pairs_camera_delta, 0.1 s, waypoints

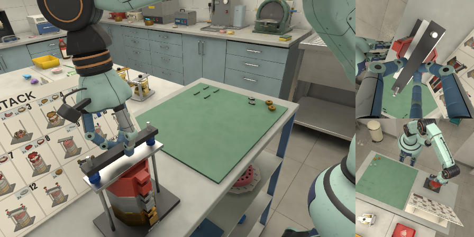R -111 52 434, 16 88 44, -71 -20 67, 16, tips 0 -24 147, 8 10 142, -5 10 142. Base. Camera 476, -5 -84 -53

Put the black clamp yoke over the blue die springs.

position x=+0 y=+1 z=+1 rotation rx=+0.3 ry=-0.2 rz=-0.2 grip=+16 thumb thumb_x=+0 thumb_y=-13 thumb_z=+3 index index_x=+22 index_y=+9 index_z=+8 middle middle_x=-25 middle_y=+8 middle_z=+8 | base forward=+0 left=+0 turn_left=+0.0
